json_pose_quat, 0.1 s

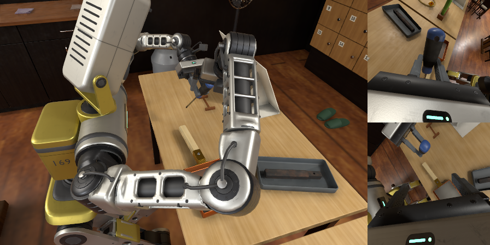R 371 9 333, -4 52 -86, 95 -25 -20, 110. L 377 149 233, 23 -78 -58, -91 -39 16, 30. Base. Camera 177 -550 732, 14 73 -67, 98 -18 1
{"right": {"position": [0.371, 0.009, 0.333], "rotation": [0.230, -0.777, -0.569, -0.140], "gripper": 0.110}, "left": {"position": [0.377, 0.149, 0.233], "rotation": [0.307, 0.762, -0.461, 0.337], "gripper": 0.030}, "base": [0.000, 0.000, 0.000]}

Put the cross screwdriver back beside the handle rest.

{"left": {"position": [0.377, 0.161, 0.229], "rotation": [0.302, 0.805, -0.393, 0.327], "gripper": 0.000}}
